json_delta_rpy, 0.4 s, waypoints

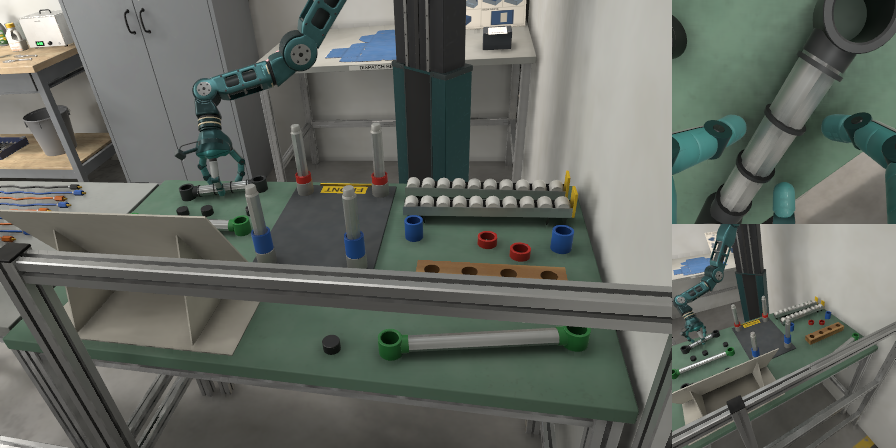R 550 -112 25, 0 0 -100, -54 -84 0, 65, tips 0 -41 152, 35 20 153, -35 20 153. Base. Camera 944 1133 664, -43 -72 -54, -82 57 -11

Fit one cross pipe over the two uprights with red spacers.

{"arm": {"grip": 0.32, "thumb": {"thumb_x": 0.0, "thumb_y": 8.7, "thumb_z": 0.0}, "index": {"index_x": -8.5, "index_y": -5.0, "index_z": 0.0}, "middle": {"middle_x": 8.5, "middle_y": -5.0, "middle_z": 0.0}}, "base": {"forward": 0.1, "left": 0.0, "turn_left": 0.0}}
